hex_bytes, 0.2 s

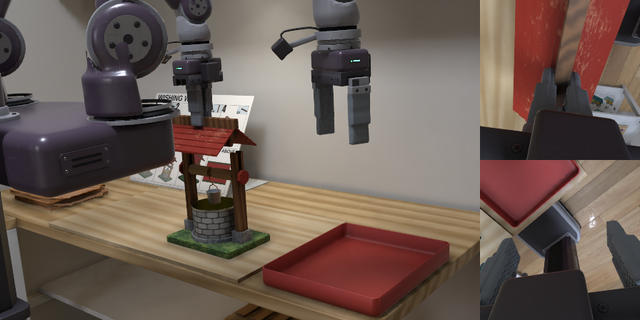R 145 166 904, 0 100 0, 33 -1 -94, 94. L -91 179 1213, 0 100 -1, -67 -1 -74, 13. Base. Camera 460, -1 22 98, 100 7 0

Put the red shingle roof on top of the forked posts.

8047FE8018008008000007FE757866800800800FFE800800800
